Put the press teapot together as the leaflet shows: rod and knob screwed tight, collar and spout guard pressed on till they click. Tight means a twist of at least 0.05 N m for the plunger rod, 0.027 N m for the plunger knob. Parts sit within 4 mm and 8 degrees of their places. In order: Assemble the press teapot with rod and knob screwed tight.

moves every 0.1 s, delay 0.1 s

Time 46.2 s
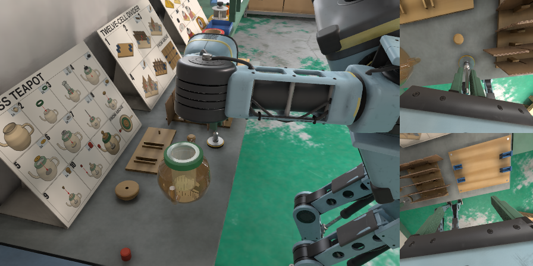C535 R531586544500600500523500597110e604524568 L512635450500600500548500588016e502565375

L500500500501448500500e500499498
L500500500500448500500e500499499
L500500500500449500500e501498501
L500500500500449500500e500499500
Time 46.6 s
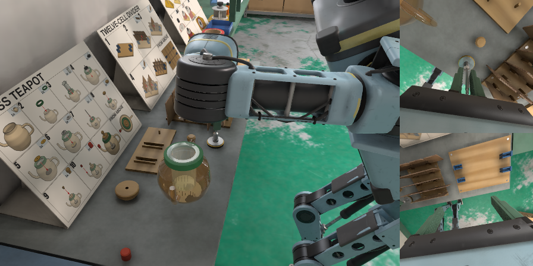C535 R531586544500600500523500597110e604524568 L512635450500600500471500596016e502564375

L500501500500448500500e500499501
L501501500500449499500e500500501
L500497501500449500500
L501501499500448500500
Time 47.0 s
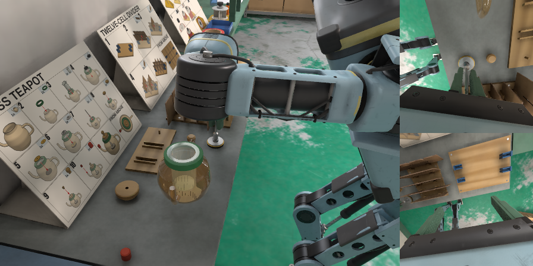C535 R531586544500600500523500597110e604524568 L512635450500600500412500548016e502564375

L500500500500448500500
L499500500500448500500e500497500
L500500500500448500500e500496500
L500499501500449500500e500498501
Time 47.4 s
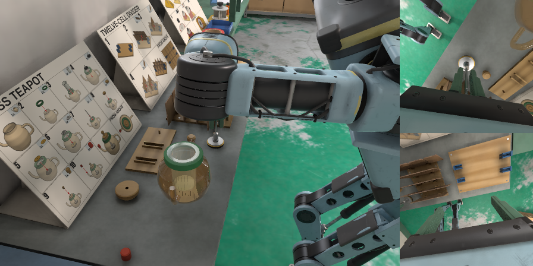C535 R531586544500600500523500597110e604524568 L512635450500600500404500471016e502563375

L500499501500448500500e501498502
Re499497500 L500500500500448500500e501497501
L500501500500449500500e500498500
L501502499500448500500
